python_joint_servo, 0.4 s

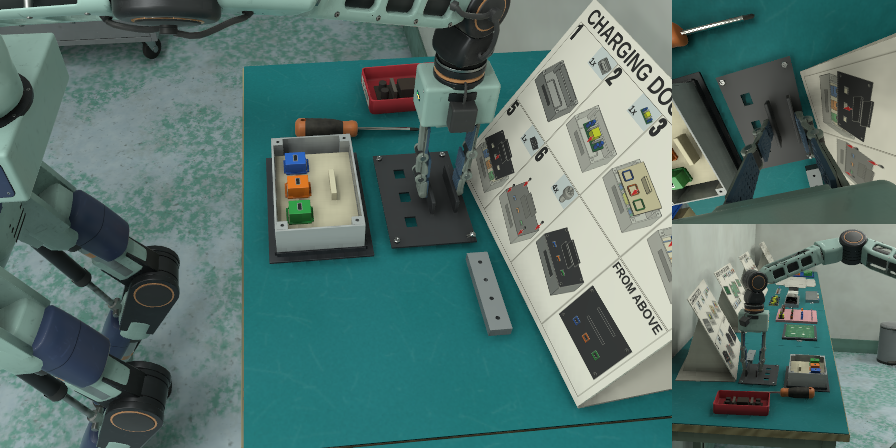R joints 33 71 59 71 -61 69 -63, 645 -41 38, 0 -1 -100, 100 2 0, 39. Torso joints 354. Base. Camera 435 -707 687, 6 67 -74, 100 -8 0
arm.servo_j([0.578, 1.243, 1.029, 1.245, -1.060, 1.209, -1.108])
arm.gripper.move(0.039)
torso.move(0.354)
base.move(0.000, 0.000, 0.000)

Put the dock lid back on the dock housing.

arm.servo_j([0.644, 1.134, 1.105, 1.333, -1.018, 1.277, -1.087])
arm.gripper.move(0.000)
